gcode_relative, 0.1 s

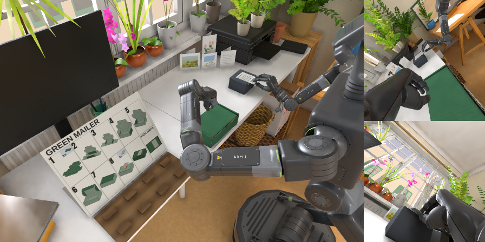R 492 -363 813, 98 0 -21, 21 1 98, 0, tips 15 42 124, 20 53 125, 3 52 126, -12 51 122, -27 50 110. L 524 33 870, 3 -18 -98, -2 98 -18, 7, tips 15 -36 125, 21 -57 126, 4 -58 125, -13 -58 122, -28 -60 109. Base. Camera 52 760 1609, 48 -54 -69, -76 -65 -2

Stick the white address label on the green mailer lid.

T1 G91 G1 X-0.4 Y0.3 Z1.4
T2 G91 G1 X0.0 Y0.0 Z0.0 A0.0 B0.0 C0.0 S6.7
